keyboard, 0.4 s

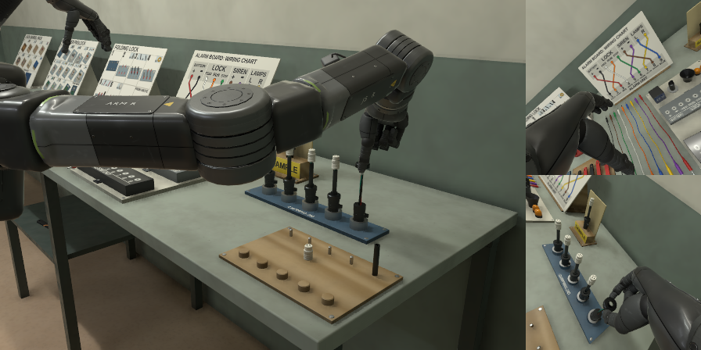R 182 259 834, -17 98 4, 27 0 96, 11, tips 15 29 124, 16 64 125, 6 45 63, -10 42 56, -22 42 51. L -467 93 1321, 0 100 0, -74 0 -68, 96, tips 15 12 123, 21 -106 124, 4 -106 125, -13 -107 122, -28 -104 102. Base. Camera 1197, 0 32 95, 100 0 0

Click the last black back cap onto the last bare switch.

R> a1 f20 x11
